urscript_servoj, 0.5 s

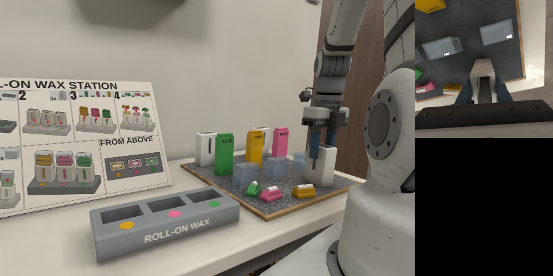R joints 50 20 123 0 37 -34, 330 -325 94, 0 0 -100, -27 -96 0, 40. Torso joints 480. Camera 27 303 261, 76 -61 -21, -62 -78 3
servoj([0.8767, 0.3497, 2.1551, -0.0007, 0.6381, -0.6018])
rq_move(163)
set_torso([0.480])

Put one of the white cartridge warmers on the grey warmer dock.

servoj([0.8763, 0.2970, 2.1356, -0.0012, 0.7096, -0.6011])
rq_move(255)
